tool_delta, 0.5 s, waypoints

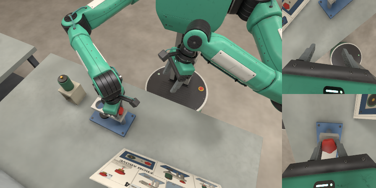R -129 637 303, 0 100 1, -23 1 -97, 39. L 83 534 382, -29 95 -8, -24 0 97, 80. Base. Camera 776, -5 85 52, 100 5 0

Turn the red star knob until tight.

R499500500499499622496 L500500500500500500500 B500500500
